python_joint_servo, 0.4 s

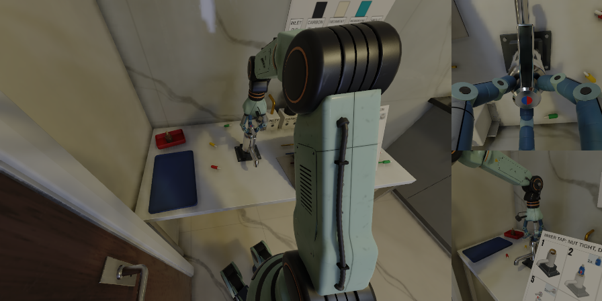R joints 25 19 89 5 63 -60, 455 -214 169, 1 0 -100, 84 54 0, 30, tips 0 -23 146, 20 11 146, -20 12 146. Torso joints 205. Base. Camera 43 169 632, 57 -35 -74, -52 -85 0
arm.servo_j([0.443, 0.324, 1.549, 0.086, 1.102, -1.046])
arm.gripper.move(0.030)
arm.move_thumb(0.000, -0.023, 0.146)
arm.move_index(0.020, 0.011, 0.146)
arm.move_middle(-0.020, 0.012, 0.146)
torso.move(0.205)
base.move(0.000, 0.000, 0.000)

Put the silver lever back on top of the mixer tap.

arm.servo_j([0.444, 0.324, 1.550, 0.086, 1.102, -1.046])
arm.gripper.move(0.055)
arm.move_thumb(0.000, -0.035, 0.147)
arm.move_index(0.031, 0.018, 0.147)
arm.move_middle(-0.031, 0.018, 0.147)
